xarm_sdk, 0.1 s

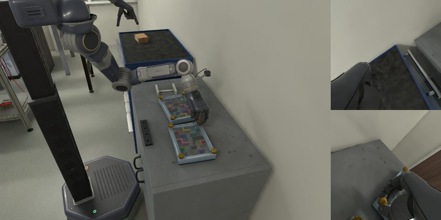R 467 -402 50, 0 0 -100, 2 -100 0, 9, tips 15 35 125, 24 60 125, 5 58 125, -10 43 56, -22 42 51. L 402 292 302, 0 0 -100, -99 12 0, 71, tips 15 12 123, 15 -104 124, 6 -44 74, -10 -41 66, -21 -39 60. Base. Camera 17 -979 643, 36 72 -60, 90 -44 0
right.set_servo_cartesian([467.4, -402.3, 50.0, 180.0, -0.1, 0.9])
right.set_gripper_position(81)
right.move_thumb(15.2, 34.7, 124.5)
right.move_index(24.1, 60.1, 125.3)
right.move_middle(5.1, 57.5, 124.6)
right.move_ring(-10.2, 43.0, 55.5)
right.move_little(-21.9, 41.9, 50.5)
left.set_servo_cartesian([401.9, 292.0, 302.1, 179.8, -0.1, -96.9])
left.set_gripper_position(630)
left.move_thumb(15.0, 12.3, 122.8)
left.move_index(15.0, -104.1, 124.2)
left.move_middle(6.2, -43.6, 74.4)
left.move_ring(-9.5, -40.7, 66.0)
left.move_little(-21.1, -39.3, 59.8)
base.move(0.0, 0.0, 0.0)

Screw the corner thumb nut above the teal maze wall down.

right.set_servo_cartesian([467.9, -402.4, 50.7, 179.9, 0.0, -5.6])
right.set_gripper_position(0)
right.move_thumb(19.0, 64.9, 111.4)
right.move_index(20.1, 42.1, 118.3)
right.move_middle(5.3, 46.1, 119.1)
right.move_ring(-10.6, 42.5, 56.0)
right.move_little(-21.5, 41.9, 50.5)
left.set_servo_cartesian([402.1, 291.8, 302.1, 179.8, 0.0, -96.9])
left.move_thumb(15.0, 12.5, 123.4)
left.move_index(15.0, -105.8, 124.3)
left.move_middle(6.2, -43.7, 74.7)
left.move_ring(-9.5, -40.8, 66.0)
left.move_little(-21.3, -39.3, 59.6)
base.move(-0.2, 0.1, 0.0)
